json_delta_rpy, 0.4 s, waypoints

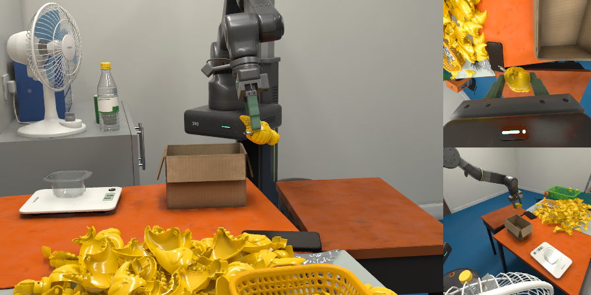R 652 433 203, 20 28 -94, -79 -52 -32, 55. Camera 1663 986 425, -82 -52 -23, -53 85 -2

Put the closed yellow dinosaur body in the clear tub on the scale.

{"arm": {"position": {"x": 60.1, "y": -136.9, "z": 27.2}, "rotation": {"roll": -17.6, "pitch": -9.2, "yaw": -18.5}, "grip": 0.47}}
